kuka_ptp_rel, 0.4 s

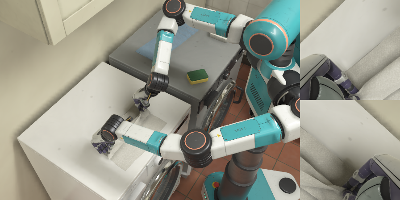R joints 92 47 -118 114 55 -77 124, 469 -213 43, -13 14 -98, 67 -71 -19, 0, tips 17 49 117, 23 60 122, 4 56 122, -13 52 120, -28 54 107. L joints 78 6 -94 47 86 -51 -6, 648 -45 43, -13 14 -98, -67 72 19, 0, tips 17 -41 122, 22 -52 120, 5 -48 123, -12 -48 120, -28 -50 106. Torso joints 460. Camera 613 713 1207, -12 -64 -76, -98 19 0

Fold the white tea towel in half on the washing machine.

R: PTP_REL {A1 -1.29, A2 -1.74, A3 -2.16, A4 -1.04, A5 -6.06, A6 -1.34, A7 3.43}
L: PTP_REL {A1 -2.31, A2 0.32, A3 0.78, A4 -0.24, A5 -1.22, A6 6.33, A7 -0.89}
